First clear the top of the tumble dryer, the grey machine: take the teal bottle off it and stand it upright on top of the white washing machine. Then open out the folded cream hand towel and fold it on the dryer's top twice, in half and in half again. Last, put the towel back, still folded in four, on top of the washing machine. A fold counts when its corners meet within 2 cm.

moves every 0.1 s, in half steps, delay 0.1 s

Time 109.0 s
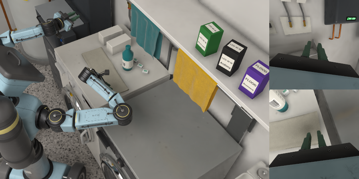C551 R475845534555579528546500411022e495813463 L425776616560510580427465559023e322786552

L538426469578524520500e502514506
L537442461577524525500e500516506
L536458454577522529500
L536476448576520532500
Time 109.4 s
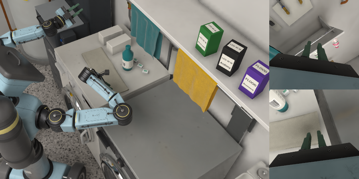C551 R475845534555579528546500411022e495813463 L433760610574479563445426539023e322789553

L536496446575518536500
L533514451572514539500
L530528455570512540500
L528544460567510541500
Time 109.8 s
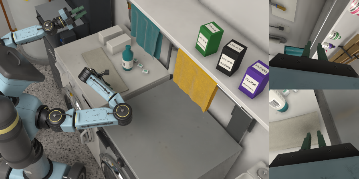C551 R475845534555579528546500411022e495813463 L440759599589472537472404496023e323792554

L522556473563508543500
L515564484560506546500e503512503
L510570492557504545500e501516504
L505576502556502547500e503512503
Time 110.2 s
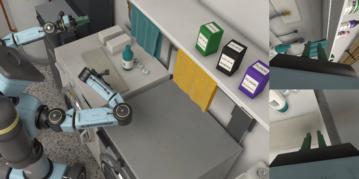C551 R475845534555579528546500411022e495813463 L445771593597488521499412452023e324794554

L500576511551500545500e505508502
L494570517546498543500e503508501
L488568524541498542500e503508501
L483562530536498540500e504506500
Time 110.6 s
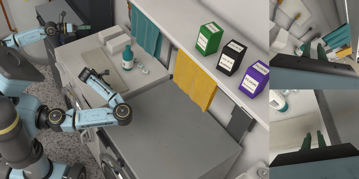C551 R475845534555579528546500411022e495813463 L444787595597514520524442423023e324797555

L480558533533496537500e503506501
L480550531530494534500e503506501
L477542530526494531500e503504501
L479536529523496528500e502504499
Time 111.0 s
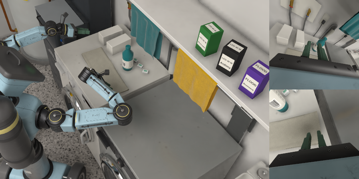C551 R475845534555579528546500411022e495813463 L440799602590534529538472412023e325798555

L480532527520496525500e504504500
L483526523516496520500e502504499
L485518518512496515500e500502500
L488512513508496510500
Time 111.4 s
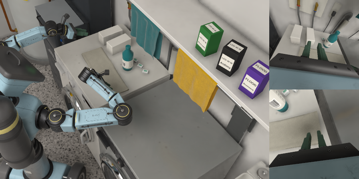C551 R475845534555579528546500411022e495813463 L436806607582544537544494410023e325799555

L493508509505498507500
hold
hold
hold
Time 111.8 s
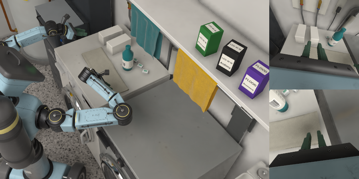C551 R475845534555579528546500411022e495813463 L434808610579547540546500411023e325799555

L497502499
L496518500499500503500
L492538503496500508500
L488562502493500511500
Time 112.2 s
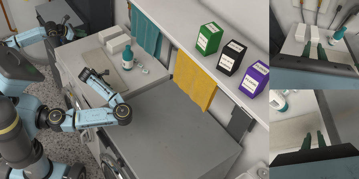C551 R475845534555579528546500411022e495813463 L433811610578549540546500411023e324799556

L485580501493500515500
L482596503492500518500
L480602503490500519500
L479596501492500518500
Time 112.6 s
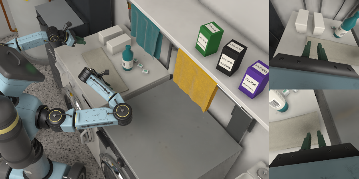C551 R475845534555579528546500411022e495813463 L429829610571559537546500411023e324805557

L481584501493500515500
L487564500493500511500
L492542501495500508500
L496520501
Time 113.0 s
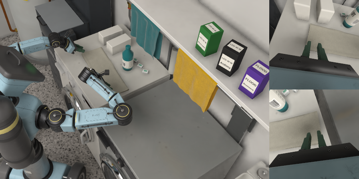C551 R475845534555579528546500411022e495813463 L426845610565568533546500411023e323811558

hold
hold
hold
R501508497 L506510504
R500518496 L513520512
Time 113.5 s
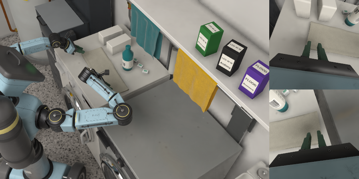C551 R475845534555579528546500411022e495813463 L426847610564569533545500411023e324812558

R502528493 L518532519500498500500
R502534493 L518536521
R500532496 L511534513
R499526498 L505526507
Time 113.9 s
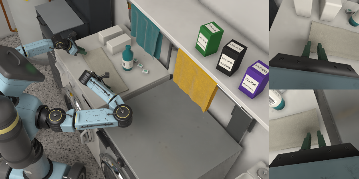C551 R475850533555579528546500411022e495815462 L429853614564569533546500411023e330816555

R499514498 L501516502
hold
R500500500
hold
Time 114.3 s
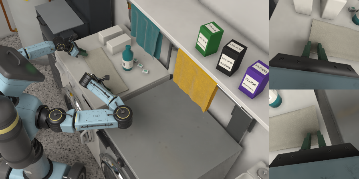C551 R475854532555579528546500411022e495815461 L430856614564569533546500411023e332818555

hold
R500502500 L500502500
R500506500
R500508500 L500504500
R500508500 L500504500
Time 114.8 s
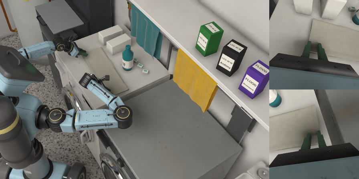C551 R475854532555579528546500411022e495816461 L430856614564569533546500411023e332818555

R500506500 L500504500
R500508500 L500504500
R500508500
L500506500
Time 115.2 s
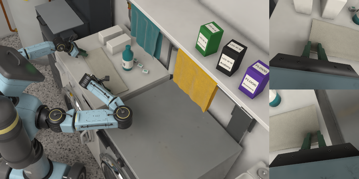C551 R475855532555578529546500411022e495816461 L430857614564569533546500411023e332819555

hold
hold
R501508502498500501490 L500504500499500503490
R496508508498500501490 L504504494499500503490
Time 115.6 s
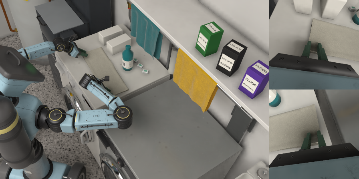C551 R475855532555578529546500411022e495816461 L430857614564569533546500411021e332819555

R492508514499500503490 L508504488500500500493
R495508510499500503494 L507506489500500500493
R498506505498500501495
hold
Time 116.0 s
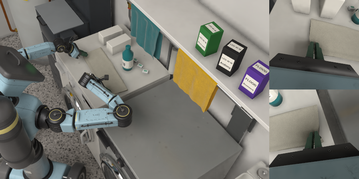C551 R474855534555578529546500411005e495816464 L430857613564569534546500411006e331818555

R501508502
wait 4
R503496501 L504494499
R503484503 L504482499
R506470504 L506468500
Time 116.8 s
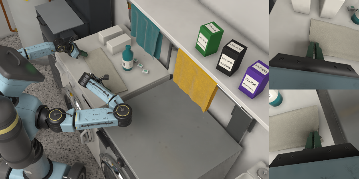C551 R474855534555579528546500411004e495816464 L430857612564569534546500411006e332818555

R506460504 L504460500
R505464502 L504464500
R503476503 L503474501
R501488502 L502488499
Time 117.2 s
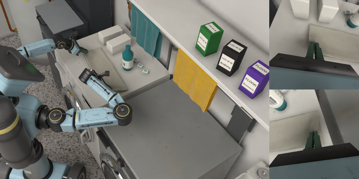C551 R475848535555579528546500411004e495814464 L432849613564569533546500411006e333814554

R500496500
hold
hold
hold
L496516501
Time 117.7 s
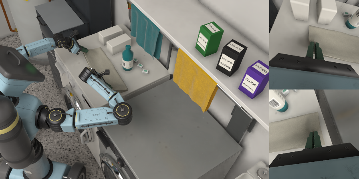C551 R476846535555579528546500411004e495814465 L432848612564569533546500411006e334814554

L494534502
L492542503
L492536501
L496520500
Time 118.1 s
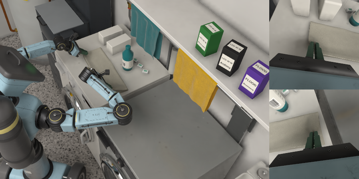C551 R476846535555579528546500411004e495814464 L431854613564569533546500411006e332817555

hold
hold
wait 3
L500500500500500500515
hold
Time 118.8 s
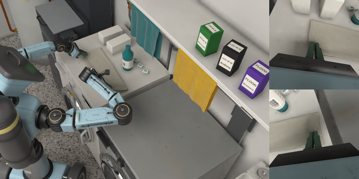C551 R476846535555579528546500411004e495814464 L430856613564569533546500411006e331818555

hold
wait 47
L498496501
L496486500
L492478501
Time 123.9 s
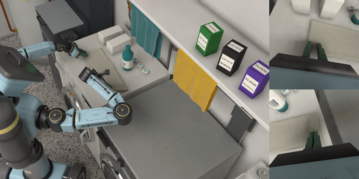C551 R476846535555579528546500411004e495814464 L430856613564569533546500411021e331818555

L492478501
L494484500
hold
hold
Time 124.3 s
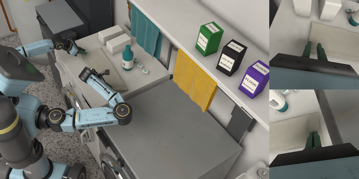C551 R476846535555579528546500411004e495814464 L429852613564569533546500411021e329815556

hold
L504510500
L508520499
L508524499
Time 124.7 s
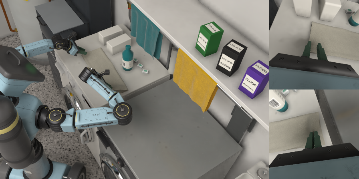C551 R476846535555579528546500411004e495814464 L429852613564569533546500411021e330816556

L503522501
L500514500
hold
hold
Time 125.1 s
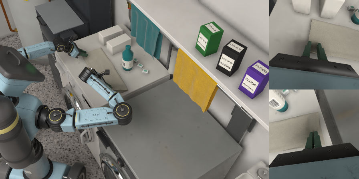C551 R476846535555579528546500411004e495814464 L430856613564569533546500411021e331818555

hold
L500502500
L500504500
hold
L500504500
hold
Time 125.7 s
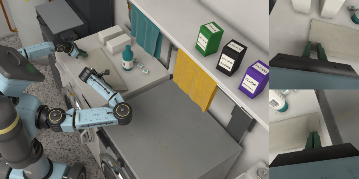C551 R476846535555579528546500411004e495814464 L430857613564569533546500411021e331818555

L500504500
L500504500
hold
L500504500
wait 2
L501506497500500500490
L505506490500500500490
L506504487499500503490
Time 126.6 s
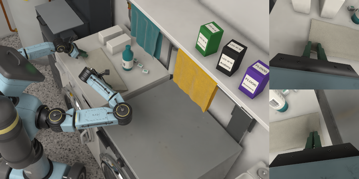C551 R476846535555579528546500411004e495814464 L430857613564569534546500411021e331818555

L504506494499500503494
L503506497498500501495
hold
hold
hold
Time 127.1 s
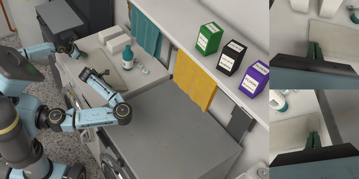C551 R476846535555579528546500411004e495814464 L431857611564569534546500411006e331818555

L499506498500500500490
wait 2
L500506500
L500500500500500500500
L502492499
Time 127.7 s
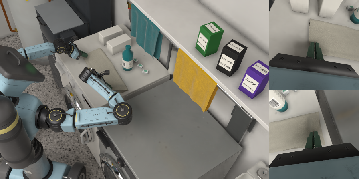C551 R476846535555579528546500411004e495814464 L431857611564569534546500411005e330818556

L502482499499500503500
L504470500
L504462500
L504466500
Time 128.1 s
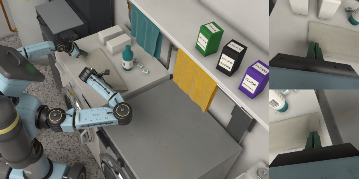C551 R476846535555579528546500411004e495814464 L431853611564569534546500411005e331816555

L504474500
L502486499
hold
hold
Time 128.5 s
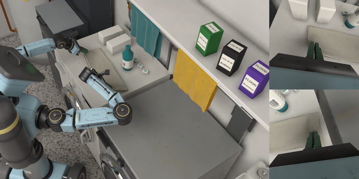C551 R476846535555579528546500411004e495814464 L432848611564569533546500411005e333813554

hold
L498518501
L496536501
L494542502
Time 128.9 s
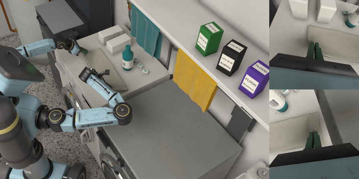C551 R476846535555579528546500411004e495814464 L432850611564569534546501411005e332814555

L496536500
L497520499
hold
L500502500
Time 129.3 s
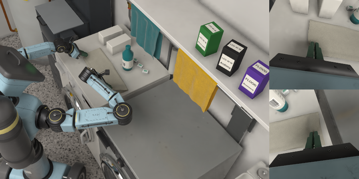C551 R476846535555579528546500411004e495814464 L431856611564569534546501411005e331818555

hold
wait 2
L500500500500500500514
hold
hold
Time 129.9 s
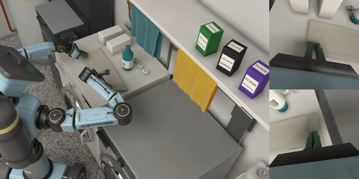C551 R476846535555579528546500411004e495814464 L431856611564569534546501411012e331818555

hold
R501500497 L499492496
R505500492 L498478490
R508498482 L499474485
R514498474 L500480487
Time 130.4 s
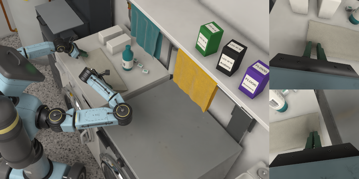C551 R476846534555579528546500411004e495814463 L431854610564569534546501411019e330816556

R512500476 L501488491
R506500487
R501500497
hold
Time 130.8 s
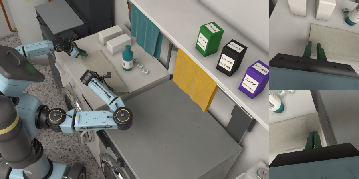C551 R478846530555579528546500411004e495814458 L431851608564569534546501411019e329814556

hold
L500510494
L498520490
L500524494
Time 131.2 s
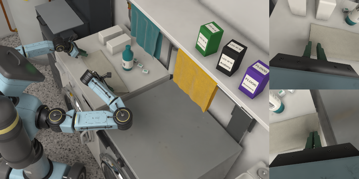C551 R478846530555579528546500411004e495814458 L431852608564569534546501411019e328815556

L499522498
hold
L500504500
hold
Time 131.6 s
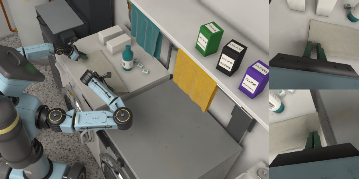C551 R478846530555579528546500411004e495814458 L430856607564569534546501411019e327816557

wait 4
L500502500
L500504500
hold
L500504500
L500504500
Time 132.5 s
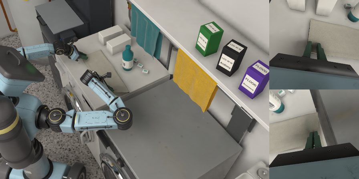C551 R478846530555579528546500411004e495814458 L431857607564569534546501411019e328817557

L500504500
L500504500
L500506500
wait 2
L499504498498500501491
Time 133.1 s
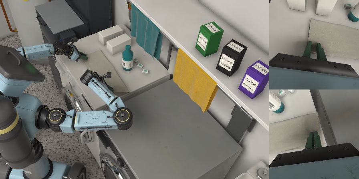C551 R478846530555579528546500411004e495814458 L431857607564569534546501411019e328817557

L502504493498500501491
L505506490498500501493
L505506492499500503495
hold
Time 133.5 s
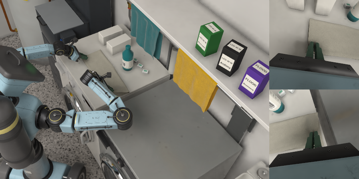C551 R478846530555579528546500411004e495814458 L431857606564569534546500411004e327817557

hold
L502504499500502500500
hold
hold
L502492499
